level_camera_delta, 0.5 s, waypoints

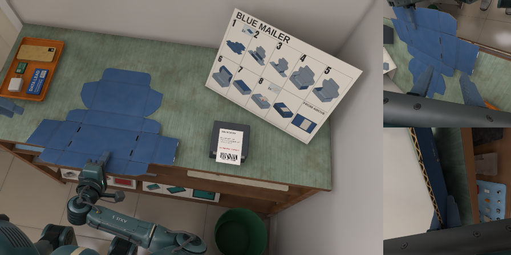R -258 917 301, 13 47 87, -7 88 -47, 3. L -511 798 396, 57 82 -8, -81 57 11, 50. Base. Camera 984, 1 92 40, 100 -1 0

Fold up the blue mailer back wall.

R501477508472500503497 L500500500500500500500 B500500500
